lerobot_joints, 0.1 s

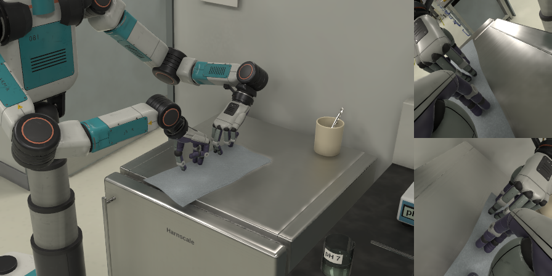R joints 56 12 -79 91 59 -56 -7, 416 172 16, 1 0 -100, 15 99 1, 37, tips 15 24 122, 24 74 123, 7 77 123, -9 31 79, -18 32 71. L joints 19 41 -7 88 80 -98 -83, 431 313 16, 1 0 -100, 7 100 1, 40, tips 14 -19 122, 23 -75 123, 6 -75 123, -8 -31 79, -18 -32 71. Torso joints 461. Camera 1245 -867 758, -53 72 -45, 80 60 1
{"right_j1.pos": 55.7, "right_j2.pos": 11.6, "right_j3.pos": -79.2, "right_j4.pos": 91.2, "right_j5.pos": 58.9, "right_j6.pos": -55.5, "right_j7.pos": -7.3, "right_grip.pos": 39, "right_thumb_x.pos": 14.6, "right_thumb_y.pos": 23.9, "right_thumb_z.pos": 121.8, "right_index_x.pos": 23.6, "right_index_y.pos": 73.9, "right_index_z.pos": 123.1, "right_middle_x.pos": 6.7, "right_middle_y.pos": 77.3, "right_middle_z.pos": 123.4, "right_ring_x.pos": -8.7, "right_ring_y.pos": 31.4, "right_ring_z.pos": 78.7, "right_little_x.pos": -18.5, "right_little_y.pos": 32.1, "right_little_z.pos": 70.6, "left_j1.pos": 19.4, "left_j2.pos": 41.4, "left_j3.pos": -7.5, "left_j4.pos": 88.3, "left_j5.pos": 79.8, "left_j6.pos": -98.4, "left_j7.pos": -83.2, "left_grip.pos": 43, "left_thumb_x.pos": 14.5, "left_thumb_y.pos": -19.4, "left_thumb_z.pos": 122.3, "left_index_x.pos": 23.5, "left_index_y.pos": -74.6, "left_index_z.pos": 123.2, "left_middle_x.pos": 6.2, "left_middle_y.pos": -75.2, "left_middle_z.pos": 123.3, "left_ring_x.pos": -8.4, "left_ring_y.pos": -31.2, "left_ring_z.pos": 78.7, "left_little_x.pos": -18.4, "left_little_y.pos": -31.8, "left_little_z.pos": 70.8, "t1.pos": 460.7}

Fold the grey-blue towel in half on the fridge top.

{"right_j1.pos": 55.4, "right_j2.pos": 14.4, "right_j3.pos": -79.5, "right_j4.pos": 93.3, "right_j5.pos": 60.7, "right_j6.pos": -55.7, "right_j7.pos": -10.0, "right_grip.pos": 43, "right_thumb_x.pos": 14.8, "right_thumb_y.pos": 18.6, "right_thumb_z.pos": 122.7, "right_index_x.pos": 23.7, "right_index_y.pos": 74.1, "right_index_z.pos": 123.1, "right_middle_x.pos": 6.7, "right_middle_y.pos": 72.7, "right_middle_z.pos": 123.4, "right_ring_x.pos": -9.5, "right_ring_y.pos": 31.5, "right_ring_z.pos": 77.9, "right_little_x.pos": -18.2, "right_little_y.pos": 32.3, "right_little_z.pos": 71.0, "left_j1.pos": 17.9, "left_j2.pos": 40.7, "left_j3.pos": -7.6, "left_j4.pos": 90.9, "left_j5.pos": 79.4, "left_j6.pos": -97.7, "left_j7.pos": -80.8, "left_grip.pos": 41, "left_thumb_x.pos": 16.1, "left_thumb_y.pos": -20.7, "left_thumb_z.pos": 122.3, "left_index_x.pos": 23.4, "left_index_y.pos": -74.0, "left_index_z.pos": 123.2, "left_middle_x.pos": 6.2, "left_middle_y.pos": -75.2, "left_middle_z.pos": 122.3, "left_ring_x.pos": -8.5, "left_ring_y.pos": -30.8, "left_ring_z.pos": 78.1, "left_little_x.pos": -17.5, "left_little_y.pos": -32.2, "left_little_z.pos": 70.6, "t1.pos": 460.3}
